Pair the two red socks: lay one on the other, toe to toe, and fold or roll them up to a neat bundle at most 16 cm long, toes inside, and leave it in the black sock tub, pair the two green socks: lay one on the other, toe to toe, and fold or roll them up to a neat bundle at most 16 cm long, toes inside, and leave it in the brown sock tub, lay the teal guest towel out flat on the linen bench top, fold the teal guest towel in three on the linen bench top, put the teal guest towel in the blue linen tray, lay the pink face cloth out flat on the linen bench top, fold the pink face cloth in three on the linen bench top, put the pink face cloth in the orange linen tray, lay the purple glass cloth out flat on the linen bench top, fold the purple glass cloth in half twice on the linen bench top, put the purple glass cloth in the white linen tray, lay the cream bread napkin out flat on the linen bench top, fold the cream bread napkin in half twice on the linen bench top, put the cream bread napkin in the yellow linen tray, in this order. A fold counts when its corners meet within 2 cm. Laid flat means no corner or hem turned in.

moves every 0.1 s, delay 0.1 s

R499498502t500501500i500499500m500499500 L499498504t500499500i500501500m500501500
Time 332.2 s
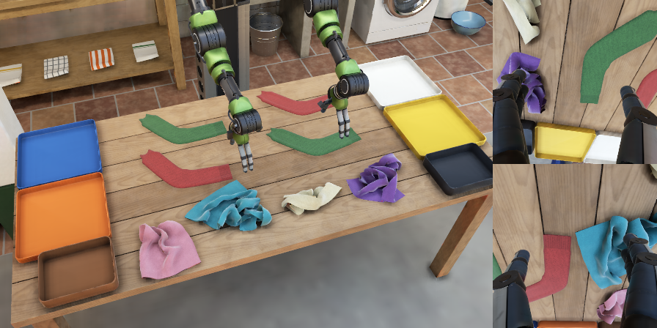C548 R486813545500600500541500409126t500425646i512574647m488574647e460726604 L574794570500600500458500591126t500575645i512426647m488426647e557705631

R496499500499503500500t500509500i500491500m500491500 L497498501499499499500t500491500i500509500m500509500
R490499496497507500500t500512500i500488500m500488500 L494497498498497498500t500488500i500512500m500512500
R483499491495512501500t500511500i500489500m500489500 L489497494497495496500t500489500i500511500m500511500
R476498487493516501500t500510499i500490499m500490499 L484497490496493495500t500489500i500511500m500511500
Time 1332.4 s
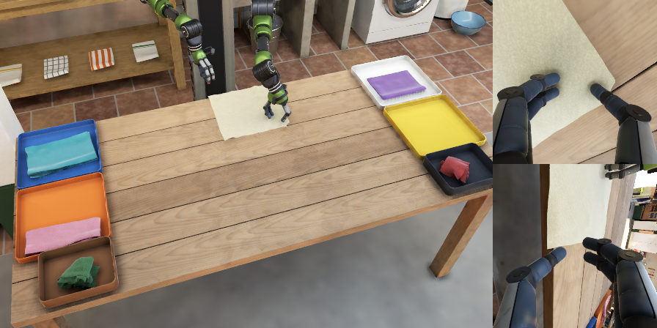C548 R449828680543561434533421449023t500479645i512519646m488519646e376768773 L526845633500600500587500450042t500530645i512471646m488471646e510766726

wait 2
L500502501t500496500i500503500m500504500
L499502501i500504500
L498502502t500496500
L497502503t500496500i500504500m500504500
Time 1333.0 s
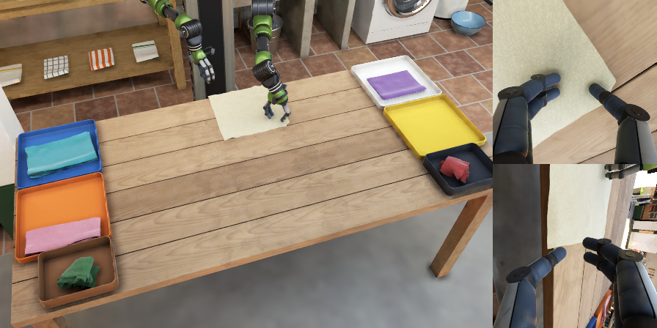C548 R449828680543561434533421449023t500479645i512519646m488519646e376768773 L526845633500600500587500450038t500528645i512473646m488473646e510766725

L496502504t500496500i500504500m500504500
L496502504t500496501i500504501m500504501
L495502505t500496501m500504501
L496502505t500495500i500504501m500504501
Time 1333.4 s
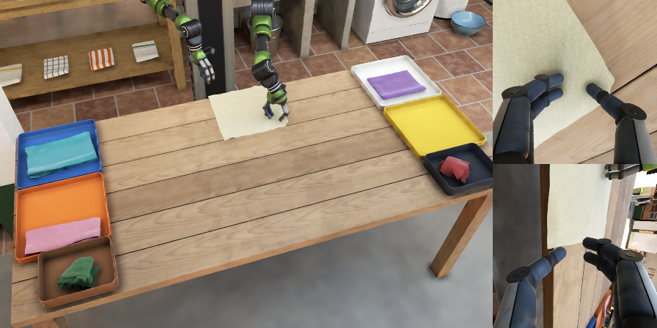C548 R449828680543561434533421449023t500479645i512519646m488519646e376768773 L525845633500600499587500450030t500524645i512477646m488477646e509766726

L496502505t500494499i500505500m500505500
Lt500493499i500505500m500505500
L499501503i500504500m500505500
L500500503t500495500i500504500m500504500
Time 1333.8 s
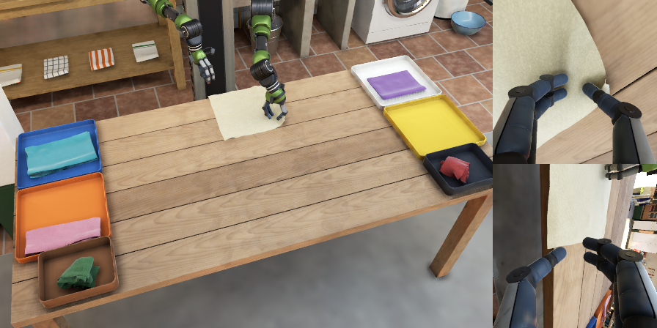C548 R449828680543561434533421449023t500479645i512519646m488519646e376768773 L523845634500600499587500450018t500518645i512483646m488483646e509767727

Lt500496500i500504500m500504500
Lt500496500i500504500m500504500
Lt500496500i500504500m500504500
L500500501t500496500i500504500m500504500
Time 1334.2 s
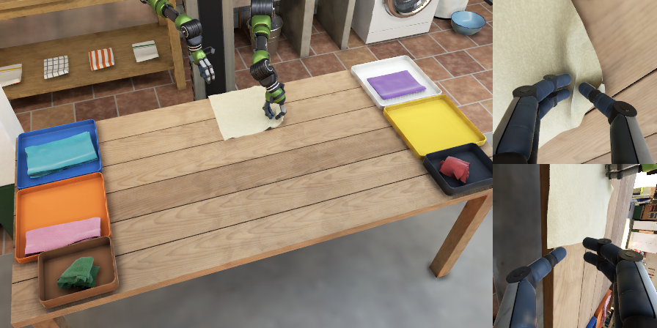C548 R449828680543561434533421449023t500479645i512519646m488519646e376768773 L523845635500600499587500450009t500513645i512487646m488487646e509767727

Lt500496500i500504500m500504500
Lt500495500i500504500m500504500
Lt500495500i500504500m500504500
Lt500495500i500504500m500504500
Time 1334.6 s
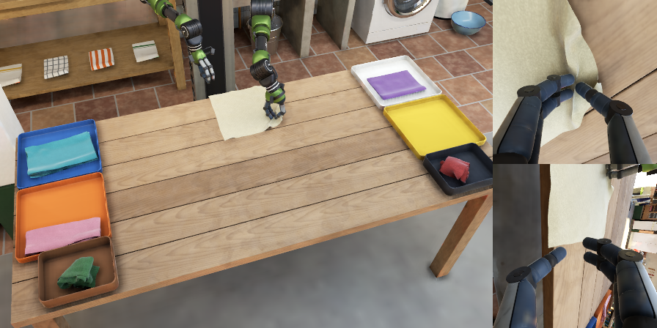C548 R449828680543561434533421449023t500479645i512519646m488519646e376768773 L523845635500600499587500450000t500509645i512491646m488492646e509767727

Lt500495500i500505500m500505500
Lt500498500i500506500m500506500
Lt500499499i500507499m500507499
Lt500495498i500503498m500504498
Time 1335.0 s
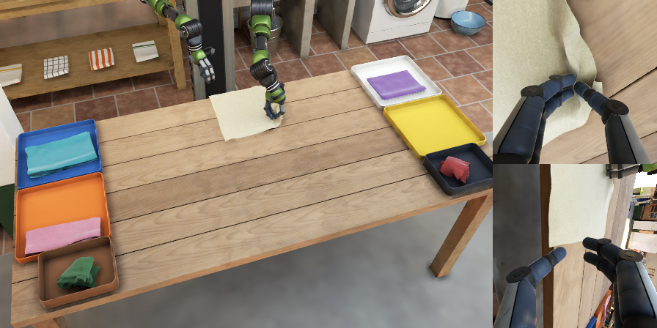C548 R449828680543561434533421449023t500479645i512519646m488519646e376768773 L523844635500600499587499450000t500508647i512493648m488493648e509767727

Lt500490496i500505497m500506497
Lt500487495i500507496m500508496
hold
Lt500488495
hold
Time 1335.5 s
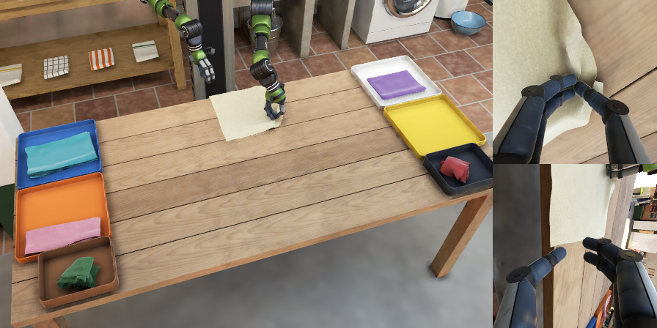C548 R449828680543561434533421449023t500479645i512519646m488519646e376768773 L523844635500600499587499450000t500508647i512494647m488494648e509767727

hold
L500498502
L500494502
L499488502
L499482502
L498479502
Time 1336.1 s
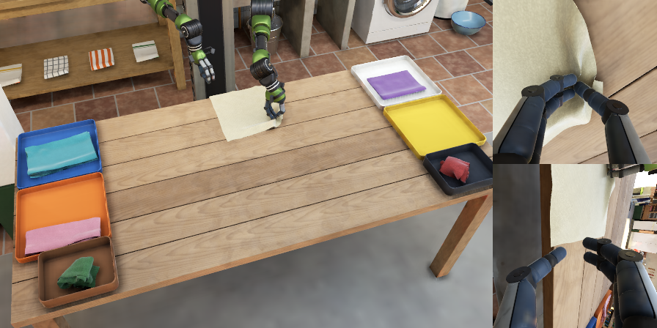C548 R449828679543561434533421449023t500479645i512519646m488519646e376768773 L523843635500600500587500450000t500507647i512494647m488494648e509767728

L497479503
L496479503
L495480504
L496483503
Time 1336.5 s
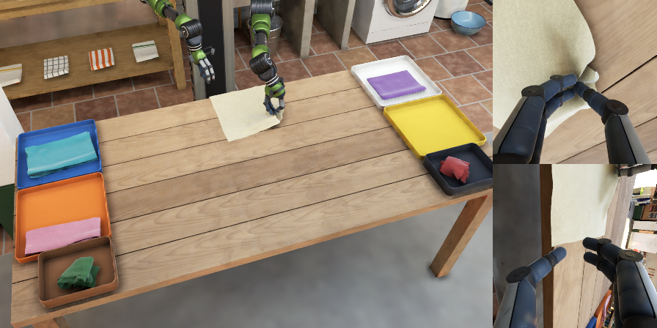C548 R449828680543561434533421449023t500479645i512519646m488519646e376768773 L522837635500600499587500450000t500507646i512494647m488494647e508768730

L497487503
hold
hold
hold
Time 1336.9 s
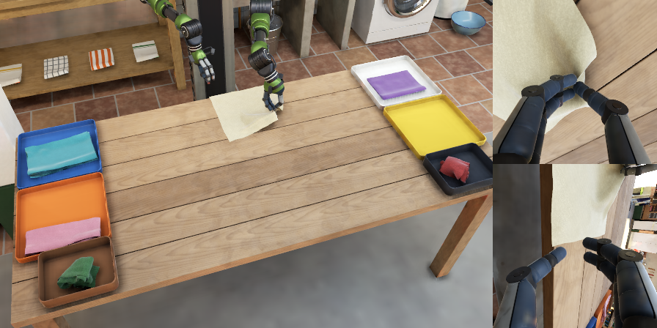C548 R449828680543561434533421449023t500479645i512519646m488519646e376768773 L521832636500600499587500450000t500507646i512494647m488494647e508769731

hold
L500499501
hold
L500499501498500497500
L499498502496500494500
L498498502494500489500
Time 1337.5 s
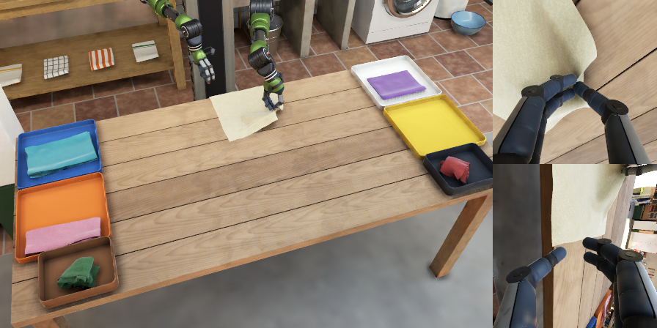C548 R449828680543561434533421449023t500479645i512519646m488519646e376768773 L521832636502600499587498450000t500507646i512494647m488494647e508769731

L498497503492500486500
L498497502490500483500
L497497502489500482500
L497498503489500482500
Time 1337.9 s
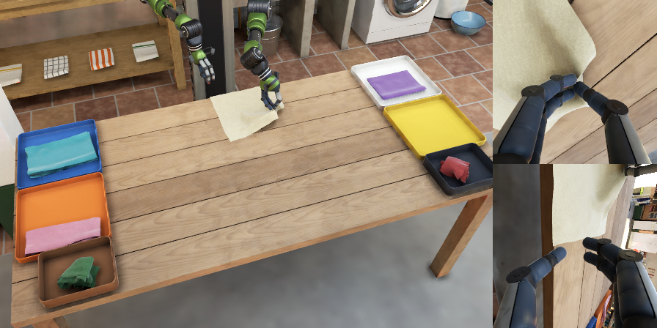C548 R449828680543561434533421449023t500479645i512519646m488519646e376768773 L521831636517598490585480451000t500507646i512494647m488494647e506771735

L497498503489500482500
L498499503489500482500
L498499502489500482500
L498499502489500482500
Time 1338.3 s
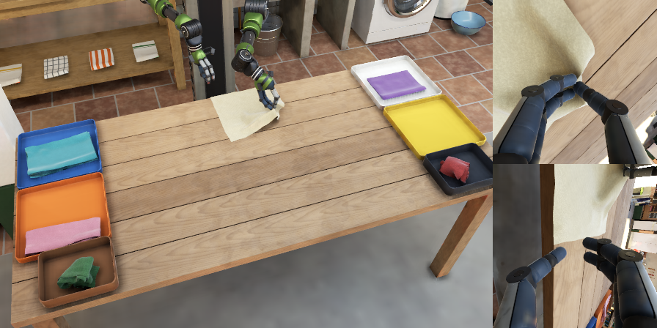C548 R449828680543561434533421449023t500479645i512519646m488519646e376768773 L520831637536591479579458455000t500507646i512494647m488494647e503772740

L497500502489500482500
L497500502490500483500
L498499502491500485500
L498499501492500487500
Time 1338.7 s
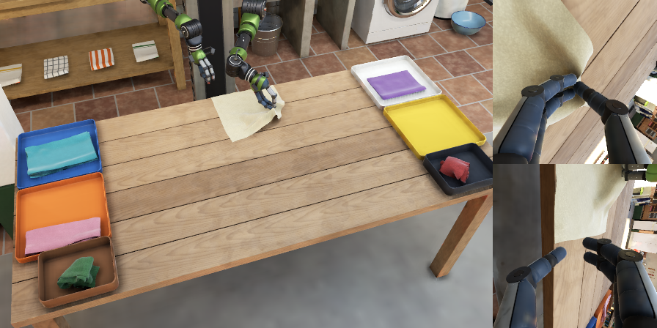C548 R449828680543561434533421449023t500479645i512519646m488519646e376768773 L520830637553579470569439461000t500506646i512494647m488494647e501773741

L499499501494500490500
L499499501
L500500501498500497500
hold
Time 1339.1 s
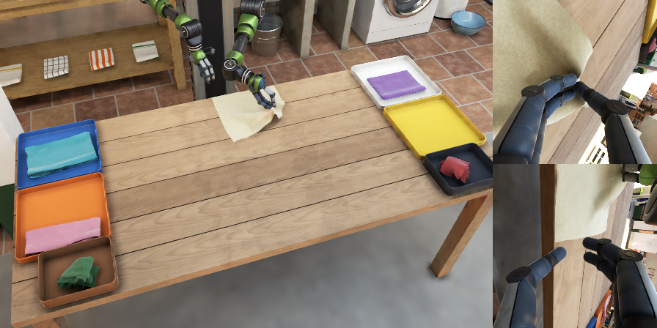C548 R449828680543561434533421449023t500479645i512519646m488519646e376768773 L520830637561571465562430465000t500506646i512494647m488494647e499772740

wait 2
L500499501
hold
L500501501
L501504501499500499500
L502508501499500498500
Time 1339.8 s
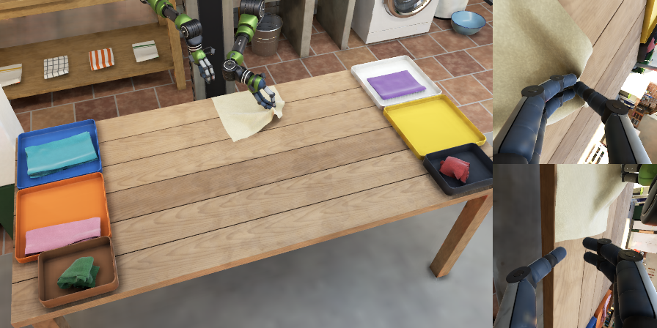C548 R449828680543561434533421449023t500479645i512519646m488519646e376768773 L520830637561571465561429465000t500506646i512494647m488494647e499772739

L502511501498500497500
L500514501498500497500
L498514502
L496513503500500500500
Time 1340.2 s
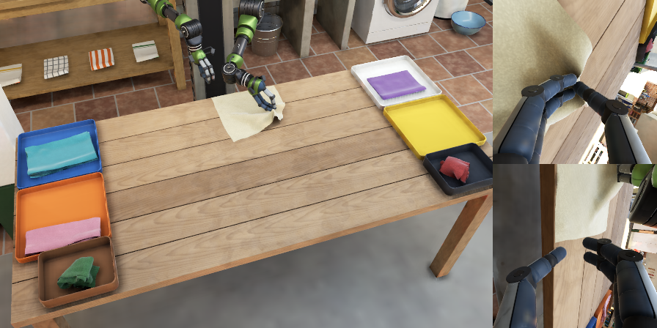C548 R449828680543561434533421449023t500479645i512519646m488519646e376768773 L520834637563568464559427466000t500506646i512494647m488494647e498771737

L493512506501500502500
L491509507502500504500
L490507507503500505500
L491505507503500505500
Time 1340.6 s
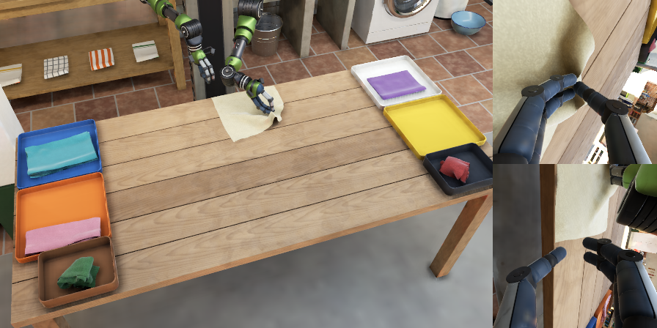C548 R449828680543561434533421449023t500479645i512519646m488519646e376768773 L518838638563569464560428466000t500506646i512494647m488494647e497770736

L493503506
L495501505
hold
L499500502500500501500
